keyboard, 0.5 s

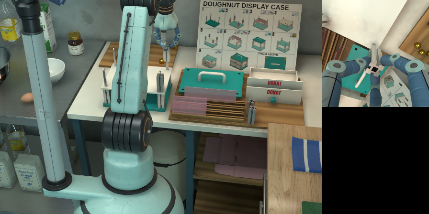R -9 887 1523, 0 100 3, 21 -3 98, 19, tips 0 -15 144, 16 9 145, -17 9 146. Base. Camera 1088, -2 61 79, 100 3 0

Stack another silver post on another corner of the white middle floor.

> a1 f27 x15
